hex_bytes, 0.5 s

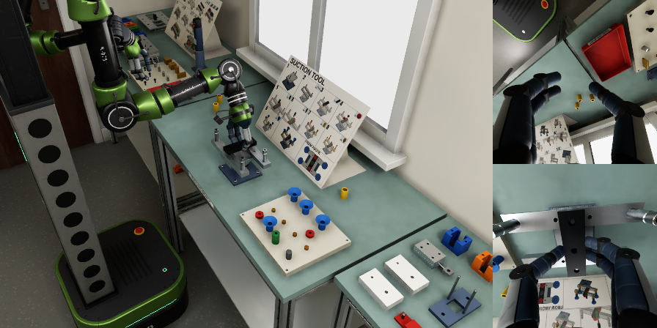R -24 850 1151, -1 100 3, -51 -3 86, 26, tips 0 -22 144, 12 21 146, -12 21 146. L -383 782 1512, 24 96 10, 17 -14 98, 42, tips 0 30 145, 12 -29 146, -12 -29 146. Base. Camera 970, 0 63 78, 100 1 0

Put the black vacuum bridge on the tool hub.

811806871800800800E8C800800800800800800800800800800800800800800800AAA800800800800800800800800800800800800
